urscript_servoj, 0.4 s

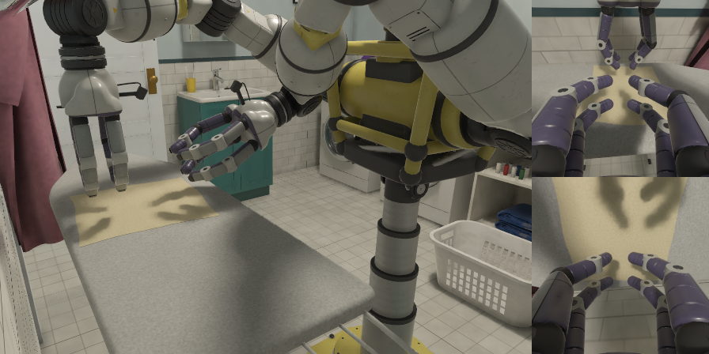R joints 121 -1 -126 54 -43 84 128, 833 -17 954, -2 0 -100, -8 100 0, 32, tips 29 -29 235, 29 29 235, -29 29 235, -29 -29 235. L joints 127 1 -112 127 -125 96 43, 644 -18 973, 92 8 -38, 9 -100 0, 31, tips 29 29 235, 29 -28 235, -29 -28 235, -29 28 235. Torso joints 463. Camera 845 889 1253, -38 -86 -33, -91 40 -1
servoj([2.1149, -0.0235, -2.2028, 0.9420, -0.7544, 1.4620, 2.2264]) # right
rq_move(215) # right
set_thumb([0.029, -0.029, 0.235]) # right
set_index([0.029, 0.029, 0.235]) # right
set_middle([-0.029, 0.029, 0.235]) # right
set_ring([-0.029, -0.029, 0.235]) # right
servoj([2.2095, 0.0110, -1.9617, 2.2101, -2.1852, 1.6820, 0.7584]) # left
rq_move(215) # left
set_thumb([0.029, 0.029, 0.235]) # left
set_index([0.029, -0.028, 0.235]) # left
set_middle([-0.029, -0.028, 0.235]) # left
set_ring([-0.029, 0.028, 0.235]) # left
set_torso([0.463])

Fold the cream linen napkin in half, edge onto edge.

servoj([2.0875, -0.0470, -2.2097, 0.8898, -0.7682, 1.4534, 2.2104]) # right
rq_move(214) # right
servoj([2.1988, -0.0365, -2.0078, 2.1913, -2.2421, 1.7023, 0.8050]) # left
set_middle([-0.029, -0.028, 0.234]) # left
set_ring([-0.029, 0.028, 0.234]) # left
